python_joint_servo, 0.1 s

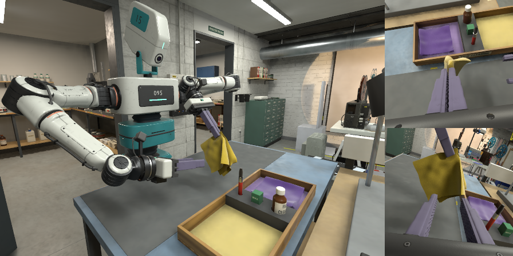R joints 98 52 -133 90 -157 -52 40, 489 -105 123, 10 98 -19, 98 -6 19, 45. L joints 102 23 -90 124 61 -95 -80, 470 43 192, 66 -1 -76, -1 -100 0, 2. Torso joints 371. Base. Camera 892 -532 364, -68 70 -20, 72 70 -1
right.servo_j([1.712, 0.910, -2.325, 1.577, -2.746, -0.901, 0.703])
right.gripper.move(0.045)
left.servo_j([1.778, 0.396, -1.572, 2.159, 1.069, -1.657, -1.405])
left.gripper.move(0.002)
torso.move(0.371)
base.move(0.000, 0.000, 0.000)

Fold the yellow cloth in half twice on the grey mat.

right.servo_j([1.687, 0.876, -2.270, 1.574, -2.726, -0.826, 0.617])
left.gripper.move(0.003)
